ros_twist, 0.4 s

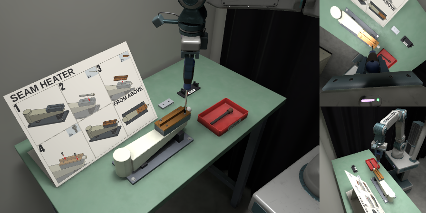R 453 258 274, 1 0 -100, 77 -64 0, 31. Camera -62 712 730, 62 -43 -66, -57 -82 -1

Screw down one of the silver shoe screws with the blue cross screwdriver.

twist: {linear: {x: -0.001, y: 0.003, z: 0.000}, angular: {x: 0.00, y: 0.00, z: -2.24}}
gripper: {position: 0.021}
